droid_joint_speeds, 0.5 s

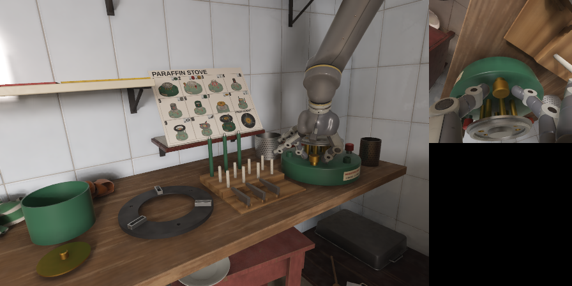R joints -10 30 5 118 -58 25 5, 611 70 98, 35 -17 -92, 63 77 10, 41, tips 0 -33 176, 30 122 160, 0 31 178, -30 124 157. Torso joints 805. Base. Camera -77 487 355, 96 -12 -25, -14 -99 -6

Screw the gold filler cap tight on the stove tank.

[0.40, -0.04, 0.28, 0.10, 0.01, -0.30, -0.69, 0.74, 0.000, 0.000, 0.000, 0.000, 0.000, 0.000, 0.000, 0.000, 0.000, 0.000, 0.000, 0.000, 0.000, 0.000, 0.000, 0.000]
